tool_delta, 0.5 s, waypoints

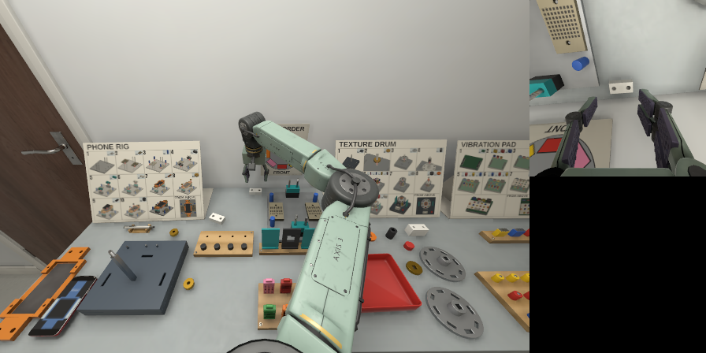R -35 454 621, 2 98 18, -99 0 10, 65. Base. Head 0 36. Camera 557, 0 59 81, 100 0 0

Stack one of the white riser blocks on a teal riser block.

R493509527498497490500 E500500
